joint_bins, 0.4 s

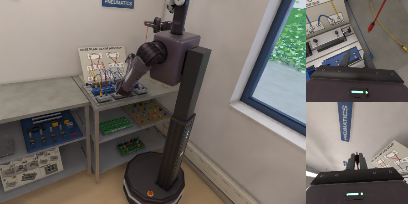R joints 13 35 44 133 -71 -20 -31, 509 -341 1354, 97 24 0, 7 -30 -95, 13. L joints 28 0 -53 97 -57 -68 68, 426 -178 969, 37 -43 -82, -76 -65 0, 40. Torso joints 814. Base. Camera -458 1032 1612, 43 -75 -51, -82 -56 14

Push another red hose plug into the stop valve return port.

128 128 128 128 128 128 128 0 128 128 128 128 128 128 128 93 128 128 128 128
